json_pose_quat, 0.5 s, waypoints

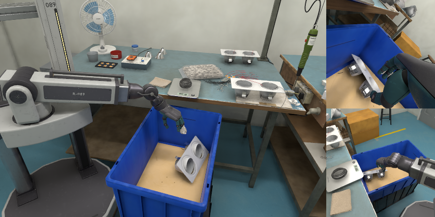R 265 569 682, 1 0 -100, 61 80 0, 42, tips 15 19 122, 21 77 123, 4 75 123, -13 77 119, -28 79 107. Camera 1016 22 1387, -71 46 -54, 54 84 1
{"arm": {"position": [0.265, 0.569, 0.682], "rotation": [0.003, 0.320, 0.948, 0.001], "gripper": 0.042, "thumb": [0.015, 0.019, 0.122], "index": [0.021, 0.077, 0.123], "middle": [0.004, 0.075, 0.123], "ring": [-0.013, 0.077, 0.119], "little": [-0.028, 0.079, 0.107]}}

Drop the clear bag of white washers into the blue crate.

{"arm": {"rotation": [0.004, 0.321, 0.947, 0.001], "index": [0.019, 0.071, 0.122], "middle": [0.004, 0.082, 0.124], "ring": [-0.013, 0.076, 0.119]}}
